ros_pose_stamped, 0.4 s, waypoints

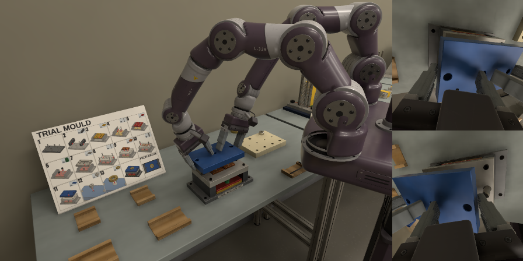R 410 82 152, 15 38 -91, -34 -85 -41, 73. L 454 194 151, -15 -38 -91, -34 -85 41, 73. Base. Camera -12 816 644, 55 -71 -44, -80 -59 -5
right_pose: {position: {x: 0.4104, y: 0.0825, z: 0.1522}, orientation: {x: -0.961, y: 0.184, z: -0.037, w: 0.205}}
right_gripper: {position: 0.0732}
left_pose: {position: {x: 0.4538, y: 0.1942, z: 0.1508}, orientation: {x: 0.961, y: -0.183, z: -0.039, w: 0.204}}
left_gripper: {position: 0.0733}
base: {forward: 0.0000, left: 0.0000, turn_left: 0.000}

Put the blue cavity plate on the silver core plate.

right_pose: {position: {x: 0.4136, y: 0.0876, z: 0.1560}, orientation: {x: -0.959, y: 0.183, z: -0.041, w: 0.214}}
right_gripper: {position: 0.0715}
left_pose: {position: {x: 0.4503, y: 0.1910, z: 0.1513}, orientation: {x: 0.959, y: -0.186, z: -0.043, w: 0.212}}
left_gripper: {position: 0.0716}
base: {forward: -0.0011, left: -0.0046, turn_left: 0.000}
